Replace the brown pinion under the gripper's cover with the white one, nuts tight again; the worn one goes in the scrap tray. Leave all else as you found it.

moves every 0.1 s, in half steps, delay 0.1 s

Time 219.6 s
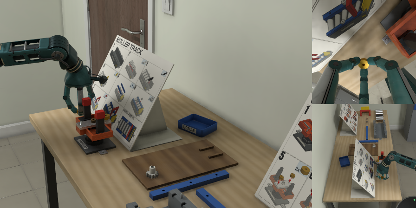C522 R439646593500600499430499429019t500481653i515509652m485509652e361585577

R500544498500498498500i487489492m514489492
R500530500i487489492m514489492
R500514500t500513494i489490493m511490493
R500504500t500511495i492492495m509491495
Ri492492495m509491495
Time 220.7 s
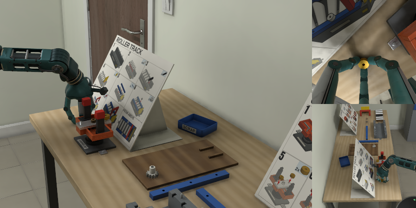C522 R439655593500600500430500428022t500480653i517510652m484509653e362585577

Rt500498500i502501500m498501500
Rt500495500i504503500m495503500
hold
Rt500496499
hold
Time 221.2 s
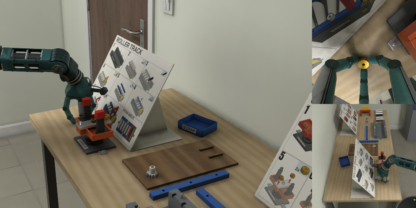C522 R439655593500600500430500428032t500475653i521512652m479512653e362585577

Rt500500499
Rt500501500
R500496500
R500484500
R500466500
R500442500t500501500
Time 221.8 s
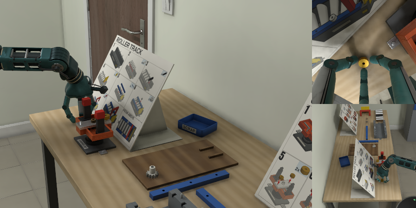C522 R439653593500600500430500428033t500475652i521512652m479512653e362585577

R500424500500498500500
R502412500
R505408497500498502500
R517408482500498502500
R531414466500496502500
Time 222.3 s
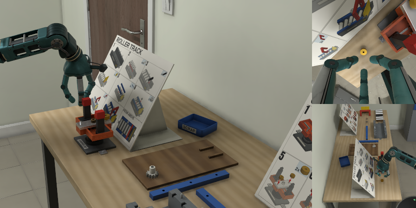C522 R440632593500600500431500427032t500476652i521512652m479512653e362585577

R548434444500494502500
R561454428500492500500
R568472419500492500500
R571484417500492500500
R568500421500494502500
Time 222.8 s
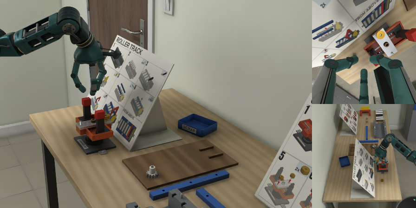C522 R453619576500600500436500423032t500476652i521512652m479512653e378582573

R561514428500494500500
R541538451500494500500
R522556473
R507564491498498498500
R500558498498498498500
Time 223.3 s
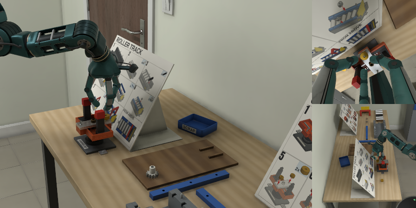C522 R465627563499600500439500420032t500476652i521512652m479512653e391575566

R498544502
R500530502
R500516500
hold
hold
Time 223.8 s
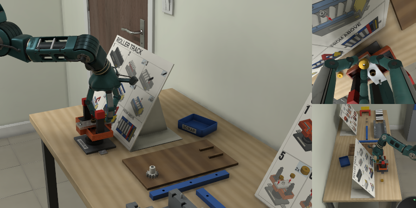C522 R465635563500600500440500420032t500476652i521512652m479512653e390575566

hold
Rt500504500i496498500m505497500
hold
Rt500504500i496498500m505497500
Rt500504501i496497500m505497500
Rt500502500i496497500m505497500
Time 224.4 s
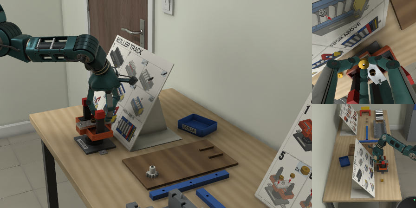C522 R465635563500600500440500420023t500480652i518510653m483510653e390576566

Rt500505497i492496496m508495496
Rt500519489i476486484m524486483
Rt500531480i464479469m536479468
R502500500500480500500t500534477i461477464m539478463
R502498500500446500500i462478465m538478464
R502498502500420500500t500533478i462478466m537478465
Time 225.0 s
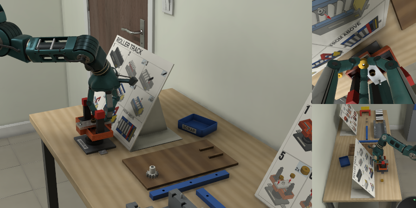C522 R464636563500600500444499417017t500482651i515508651m487508651e391575565

R502498502502410500500
R502498502502410500500
R502498502500410500500
R499496504500428500500
R499498504500462502500
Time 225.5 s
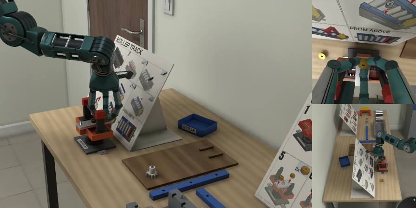C522 R465636562500600500515500401017t500482651i514508651m487508651e404566562

hold
hold
R499498504500500500500
hold
hold
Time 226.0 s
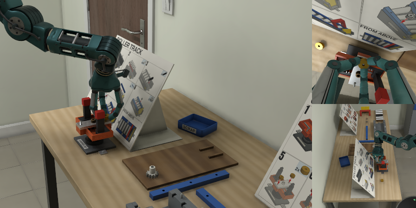C522 R465636562500600500532500405017t500482651i514508651m487508651e408562562

R500500502
hold
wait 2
R499498504t500521488i475485482m525485482
R499498504500502500500t500504499i495497498m505497498
R499498504500504500500t500499500i501500500m499500500
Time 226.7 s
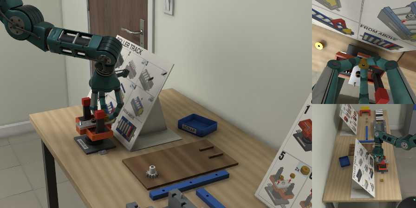C522 R465636562500600500532500405017t500482651i514508651m487508651e408562562

R499498504500510500500t500499500
R499500504500538500500t500498499i501500499m499500499
R500500502500568500500t500498499i501501499m499500499
R498500502500586500500t500497500i502501500m500500499
R498500502500592500500t500499500
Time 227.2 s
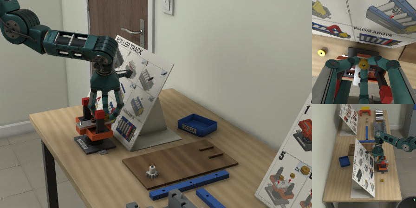C522 R465635563500600500508500400024t500479651i517510651m482510652e404566562

R498500502500590500500t500501500
R498500500500584498500
R500500500500554498500
hold
hold
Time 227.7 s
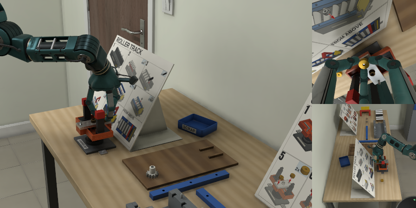C522 R465635563500600501441500419025t500479651i518511652m483510652e391575565

hold
hold
Rt500500502i499500501m499501501
Rt500502502i497498501
Rt500503501
Rt500505500i496497500
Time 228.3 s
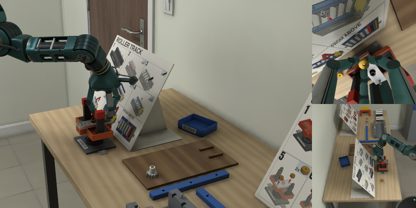C522 R465635563500600500440500420025t500479653i518510653m482511652e390575566

Rt500506500i499500500
Rt500504498i495497497m505497498
Rt500506496i491495495m508495496
R498502500
R498500500500494500500t500507496i490494495m508496496
R498500500498456500500t500508496i489493494m509495496
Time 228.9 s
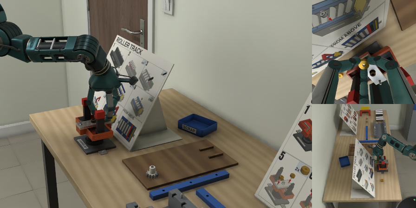C522 R465635563500600500441500420021t500482652i516509652m483510652e390575566

R500500500498412500500t500509496i488493494m509495496
R500500500500388502500
R500500500502384502500t500510496i487492493m511494495
R500500500502382502500t500512495i485491492m512493494
R498498500502390500500t500513494i484490491m514492493
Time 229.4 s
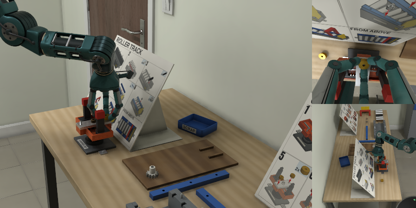C522 R465636563500600500518500402020t500482652i515509652m484509651e403567562

R498498502500430500500i484490491
R498498502500472502500i484490491
Rt500511496i486491493m511494495
R498498500500500500500t500512495i485490492m513493494
Rt500512494i484489491m514492493
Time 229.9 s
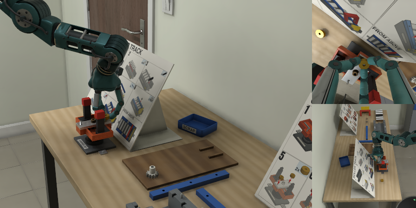C522 R465635563500600500556500417020t500482652i516509652m484509652e414557562

Ri484489490
Rt500509496i487492493m510494495
R500500500t500503499i496497498m504498499
R500500500500502500500t500499500i501500500m499500500
R500500500500504500500t500499500i501501500m499501500
R500500500500512500500t500498500i501501500m498501500
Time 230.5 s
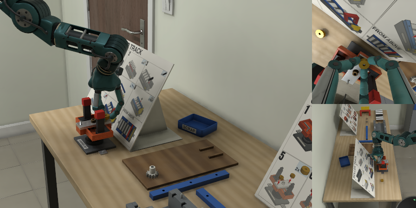C522 R465635563500600500556500417023t500481652i517510653m483510652e414557562

R500500500500548500500t500498500i502501500m498501500
R500502500498588500500t500496500i503502500m497502500
R498500500500610498500m498501500
R498498500500614498500
R498500500500616498500i501501500
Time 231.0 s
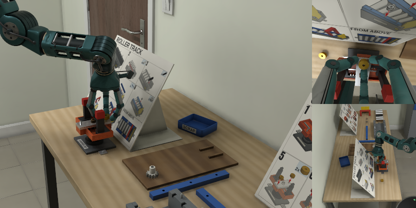C522 R465635563500600500498500400030t500477653i520512653m480512652e404566562

R500500502500608498500t500499500
R500500502500570498500
hold
R500502500500504500500m499501500
hold
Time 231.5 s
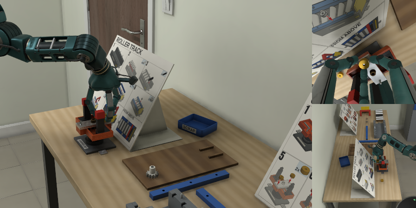C522 R465635563500600500440500420032t500476653i521512653m480512652e390576566

R500500500t500503500i497498500m502499500
Rt500505500i495497500m504498500
Rt500505500
Rt500505500i499500500m504498501
Rt500501500m504498500
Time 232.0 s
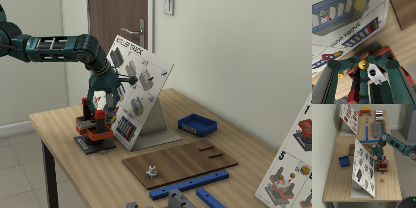C522 R465635563500600500440500420025t500480653i518511653m482510652e390576566

Rm504497500
R500500500500492500500t500504498i495497498m503498498
R500500500500454500500t500509496i489494495m509495495
R500502498500412500500t500510496
R500500498500388500500t500510496i489493495m510494495
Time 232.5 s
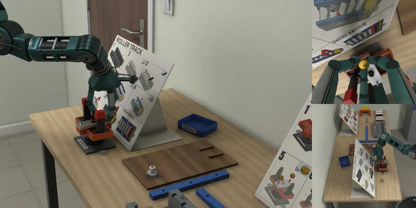C522 R465635563500600500458500409021t500481652i517510652m485509652e392574565

R500500498500384502500t500511495i488493494m512493494
R500500500500384502500t500512495i487492493m514492493
R500500500502392502500t500513494i486491492m515491491
R500498500502428502500t500514494i485491492m516490491
R500498500500470502500m516490491
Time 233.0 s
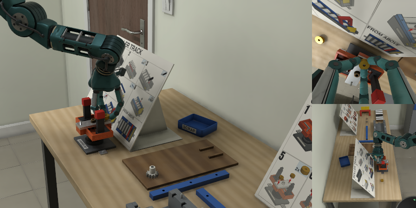C522 R465635563500600500551500414019t500482652i516509652m485509652e411560562

Rm516490491
hold
Rt500510495i488493494m512492493
Rt500503498i496498498m504497498
R500500498500502500500t500499500i501500500m499500500
Rt500499500
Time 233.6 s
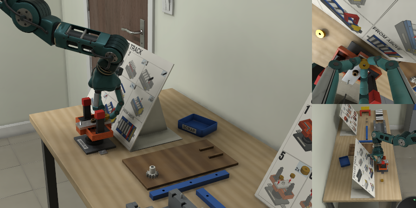C522 R465635563499600500556500417020t500482652i516509652m484509652e414557562

R500500500500510498500t500499500i501501500m499501500
R500500500500548498500t500498500i502501500m498501500
R500500498500588500500t500496500i504502500m496502500
R498500500500610500500t500496500m496502500
R498500502500616500500
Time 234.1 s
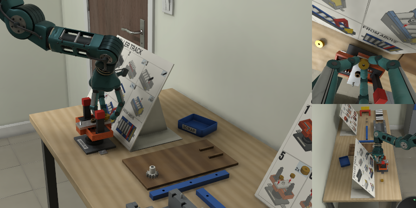C522 R465635563500600500528500404027t500478653i519511652m481511652e407563562

R496500501500614500500
R498500502500608500500
R500500502500570498500
R500502502500528498500
R500502500
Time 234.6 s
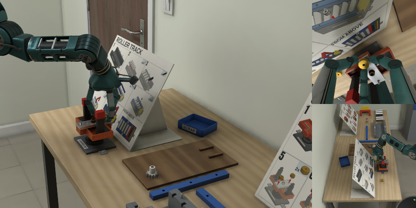C522 R465635563499600500442500419033t500475653i521512653m478512653e391575565

hold
hold
hold
Rt500505500i495497500m505497500
hold
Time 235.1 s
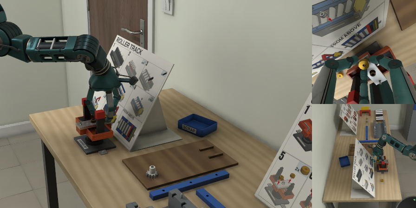C522 R465635563500600500440500420033t500475653i521512653m478512653e390575566

Rt500505500
Rt500505500i495497500m505497500
Rt500501500i495497500m501500500
R500500500t500504498i495497498m505497498
Rt500509496i490494494m511494494
Rt500512494i486492491m515491491
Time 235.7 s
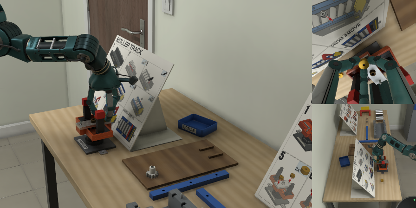C522 R465635563500600500440500420022t500481653i516509654m483510653e390575566

R500500500500476500500t500509496i489494494m512493494
R500500500500432500500i489494494
R500500500500398500500
R500500500500384500500t500510496i488493494m512493494
R502498500500382502500t500511495i486492493m514492493
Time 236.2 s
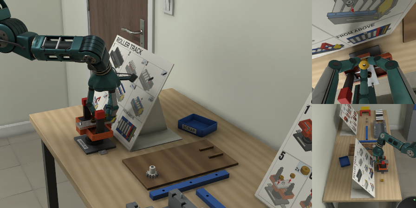C522 R465636563500600499476499403020t500482652i516509652m484509652e397571563

R502500500500382502500t500512494i485491491m515491491
R500498500502408502500i484491491m516491491
R500498500502452500500
R500498500500486500500
hold
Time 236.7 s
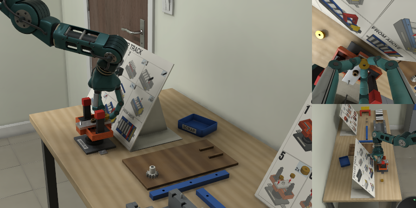C522 R465636563500600500556500417019t500482652i516509652m484509652e413557562

hold
Rt500506497i492495496m508495496
R500498500500502500500t500499500i499500500m501500500
Ri501500500m499500500
R500498500500510500500t500499500i501501500m499501500
